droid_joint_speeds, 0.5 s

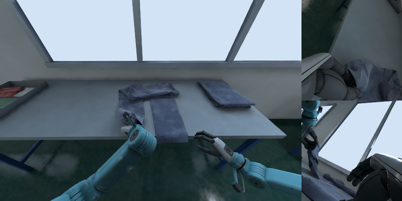R joints 37 75 -83 106 54 47 8, 419 -238 52, 52 65 -55, 49 30 82, 41, tips 15 19 124, 21 75 126, 4 75 126. L joints 29 2 -50 117 142 108 1, 511 95 139, 98 -8 -18, 8 -70 71, 0, tips 16 -39 125, 21 -52 126, 6 -49 126. Torso joints 272. Base. Head 0 40. Camera 167 0 537, 77 0 -64, 0 -100 0

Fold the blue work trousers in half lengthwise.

[0.00, 0.00, 0.00, 0.00, 0.00, 0.00, 0.00, 0.57, 0.000, 0.000, 0.000, 0.000, 0.000, 0.000, 0.000, 0.000, 0.000, 0.11, -0.05, -0.15, -0.18, -0.26, 0.03, -0.43, 1.00, 0.000, 0.000, 0.000, 0.000, 0.000, 0.000, 0.000, 0.000, 0.000, 0.000, 0.000, 0.000, 0.000, 0.00, 0.00]
